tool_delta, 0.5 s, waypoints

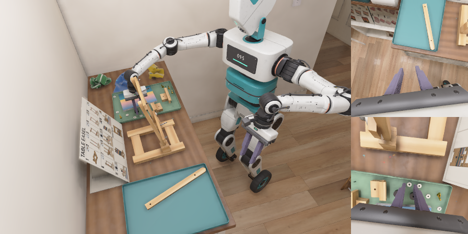R -305 997 1116, 0 100 0, -97 0 -26, 26. L 226 834 617, -21 97 -15, -55 0 83, 42. Base. Camera 1042, -6 69 72, 100 9 0

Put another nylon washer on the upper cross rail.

R499499529 L500500500 B500500500
